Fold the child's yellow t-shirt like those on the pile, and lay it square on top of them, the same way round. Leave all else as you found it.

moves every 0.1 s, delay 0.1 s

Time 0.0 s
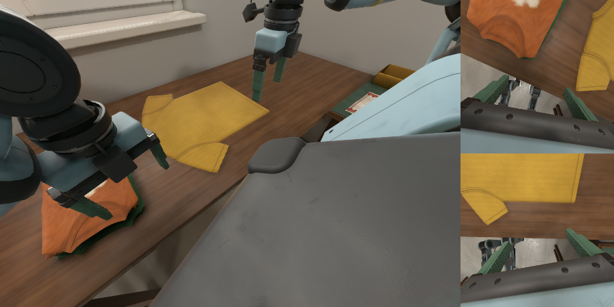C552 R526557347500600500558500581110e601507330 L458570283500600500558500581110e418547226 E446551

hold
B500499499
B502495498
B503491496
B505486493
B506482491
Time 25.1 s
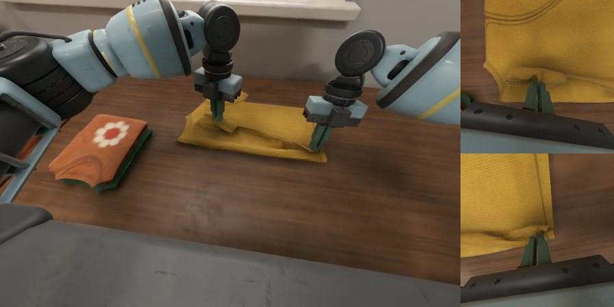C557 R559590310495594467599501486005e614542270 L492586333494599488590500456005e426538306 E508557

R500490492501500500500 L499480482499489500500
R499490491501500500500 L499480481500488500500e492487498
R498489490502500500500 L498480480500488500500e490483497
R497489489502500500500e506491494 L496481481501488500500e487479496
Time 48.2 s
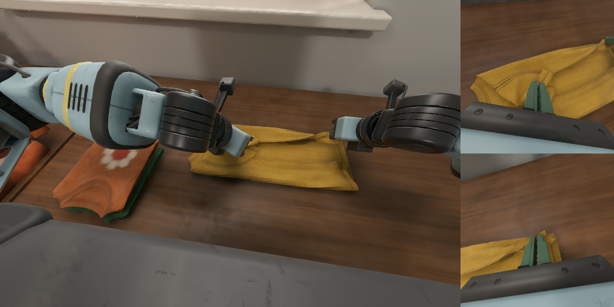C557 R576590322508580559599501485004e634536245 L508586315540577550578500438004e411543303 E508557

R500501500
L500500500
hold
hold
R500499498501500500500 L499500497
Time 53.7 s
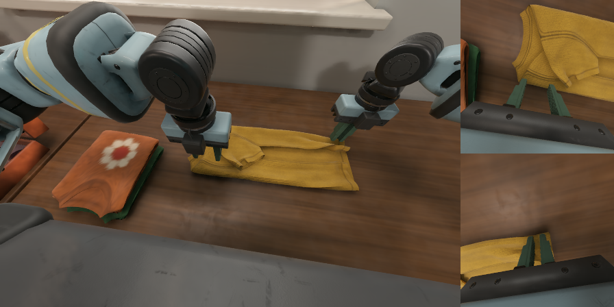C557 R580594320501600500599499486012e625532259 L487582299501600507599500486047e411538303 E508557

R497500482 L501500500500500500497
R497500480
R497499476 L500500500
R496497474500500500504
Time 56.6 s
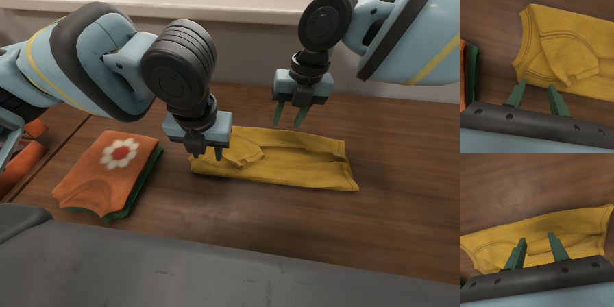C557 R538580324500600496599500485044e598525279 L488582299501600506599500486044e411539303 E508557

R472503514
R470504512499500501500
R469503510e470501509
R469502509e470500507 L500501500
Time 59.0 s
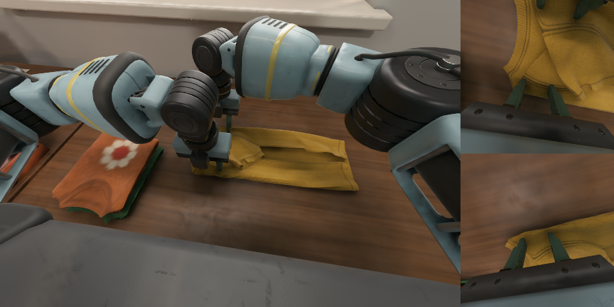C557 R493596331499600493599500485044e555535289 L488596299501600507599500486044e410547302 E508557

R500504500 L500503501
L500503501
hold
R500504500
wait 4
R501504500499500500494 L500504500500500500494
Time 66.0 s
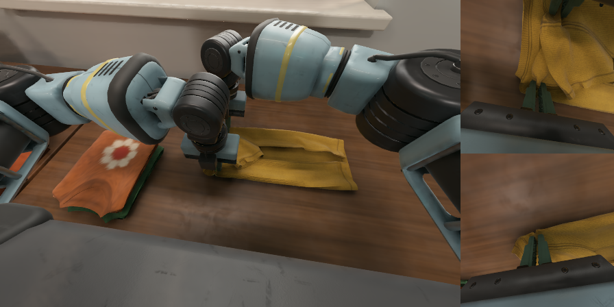C557 R497596330498600493599501486006e560536289 L492596299501600507599500486008e415547304 E508557

hold
L500503500
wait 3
L500504500
hold
hold
R504499500 L503499499
R507493500499500500500 L506494499
R508488500499500500495 L509489500500501499500
R508485500499500499500 L509485499
R509485500499500499500 L509484498
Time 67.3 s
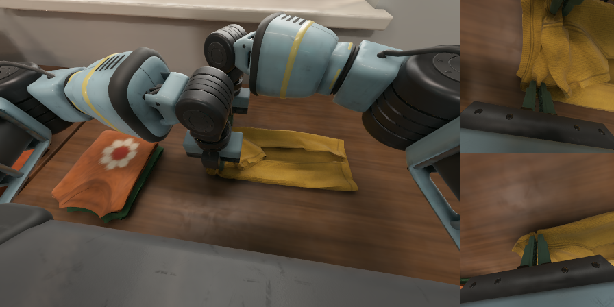C557 R500592330499600492599500486003e563534289 L494593298501600507599500485008e418545304 E508557

R511485499499500500500 L511483498501500500500
R514483498 L514482498
R516480498 L516480499
R517480498 L516480498
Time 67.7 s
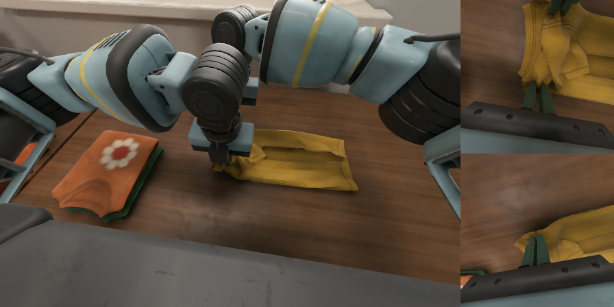C557 R504586330499600491599500486003e567531288 L499586298502600508599500485008e423542305 E508557

R517482497e516486496 L517481497
R519482497 L518482497e519485501
R520483497 L518483496e516480500
R520484497 L518485497e517475498
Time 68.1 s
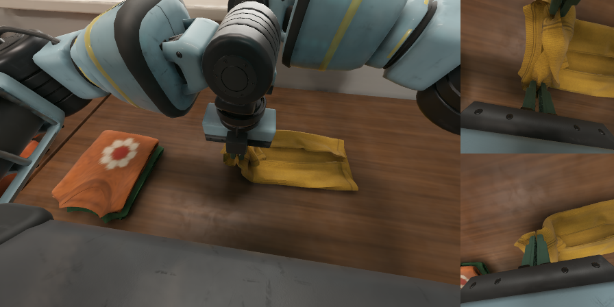C557 R512578328499600491599500486003e574525287 L506577297501600508599500485008e431536306 E508557

R519484497 L518486498e517480498
R518485498 L519486498
R519488497 L520487497
R519488497 L521488497
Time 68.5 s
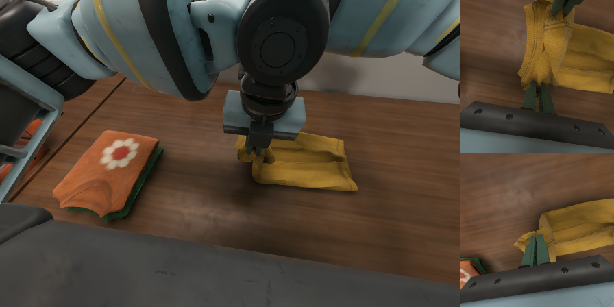C557 R521571327499600491599500486003e581522284 L515571295501600508599500485008e439528306 E508557

R518488497 L520489497
R517490497 L517490497
R517492497 L515492497
R515494498 L514494497
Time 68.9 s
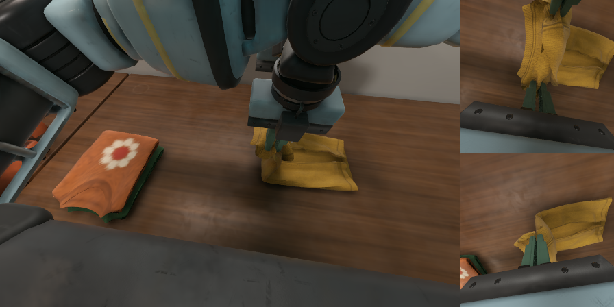C557 R529566326499600491599500486003e588520282 L523566294501600508599500485008e448525304 E508557

R512495499 L513495498
R507497500 L507497499
hold
L500500500
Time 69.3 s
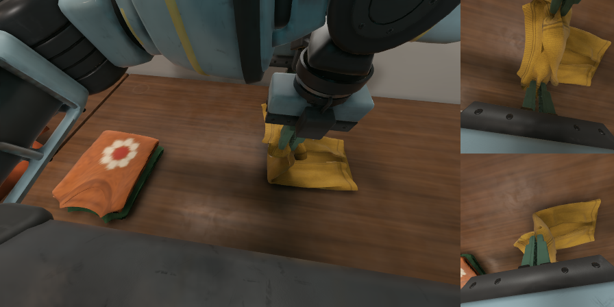C557 R534563325499600491599500486003e592520280 L528564293501600508599500485008e453523303 E508557

R499500500
hold
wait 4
R499500501 L498500501 B499498500
R497500502 L496500502 B499497500
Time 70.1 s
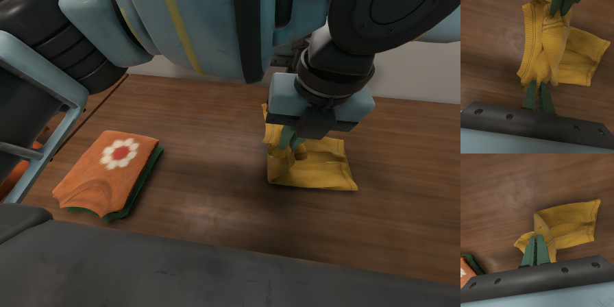C557 R534563325499600491599500486003e592520280 L528564293501600508599500485008e453523303 E508557

R496500502 L496500501 B499495500
R494500503 L494500502 B499494500
R492500503 L493500503 B498492500
R490500504 L491500504 B497491500
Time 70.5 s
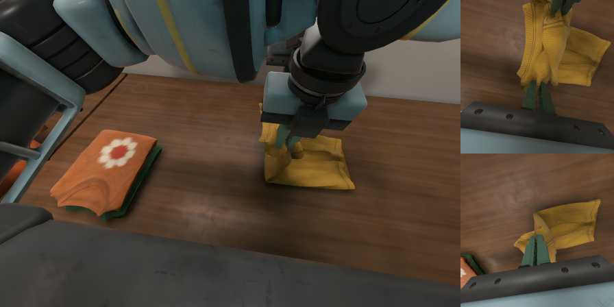C557 R532563326499600491599500486003e590520281 L526564294502600508599500485008e451524303 E508557

R490500504 L490500504 B497489500
R489500504 L489500504 B497488500
R488500505 L488500505 B497487500
R487500506 L487500505e485497501 B496486500
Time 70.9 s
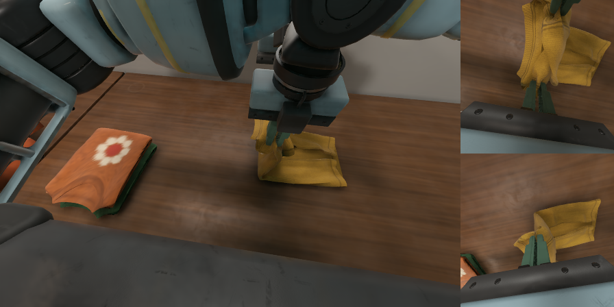C557 R527563328499600491599500486003e584520283 L521564296502600508599500485008e446525304 E508557

R486500506e484497503 L486500506e484498500 B496486500
R486500506 L485499506 B496485500
R485500506 L484500506 B496485500
R485501506 L485500506 B496485500
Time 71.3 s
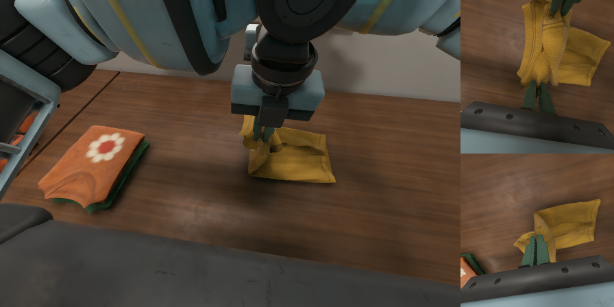C557 R521563331499600491599500486003e579519284 L516564299502600508599500485008e440524305 E508557

R485500506 L486500505 B496485500
R485500506 L486500505 B496485500
R486500506 L486500506 B496485500
R487500506 L486500506 B497486500
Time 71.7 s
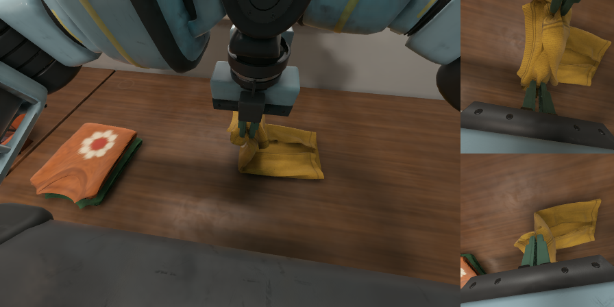C557 R515564333499600491599500486003e571520286 L509564301502600508599500485008e433525305 E508557

R488500505 L487500505 B497487500
R488500505 L488500505 B497488500
R489500505 L489500504 B497489500
R490500504 L491500503 B497490500
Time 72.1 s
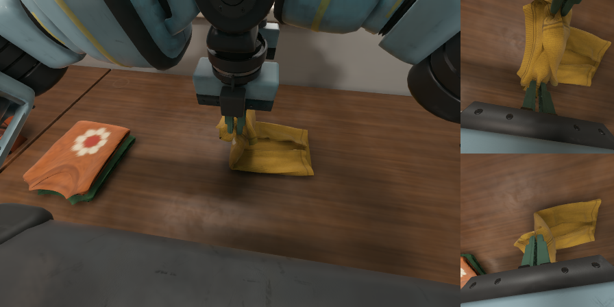C557 R509564335499600491599500486003e563520286 L503564303502600508599500485008e427526305 E508557

R492500503 L492500503 B498491500
R494500503 L493500503 B498493500
R495500503 L495500503 B499495500
R496500501 L496500501 B499497500
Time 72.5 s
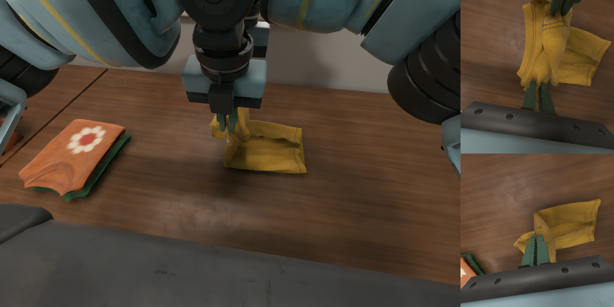C557 R505564337499600491599500486003e558521287 L500564305501600508599500485008e424527304 E508557

R498500501 B500498500
hold
hold
hold
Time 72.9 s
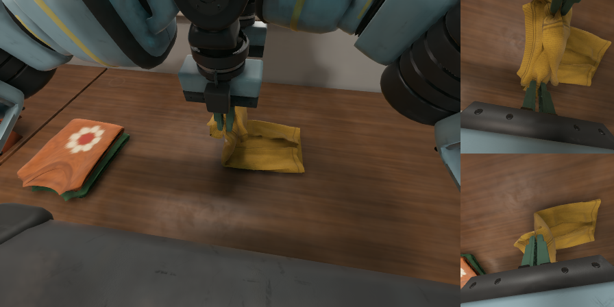C557 R504564337499600491599500486003e557521286 L499564305501600508599500485008e423527304 E508557

hold
hold
R504502499500500501500 L504502499500500501500
R508505498500500503500 L509504499500500503500e512490500
R512507499501500504500 L512506498501500504500e515485499
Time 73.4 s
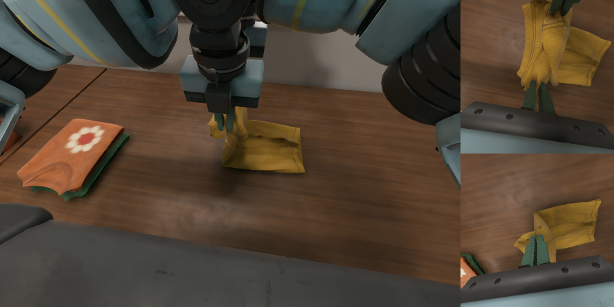C557 R505564337499600491599500486003e558521287 L499564305501600508599500485008e424527305 E508557

R514508499501500505500 L513507497501499504500e518491500
R514509497501500505500 L514509497501499505500e522497501
R515511497501500505500 L516510498501500505500e525497501
R517511498501500506500 L517509498501500505500e525494499
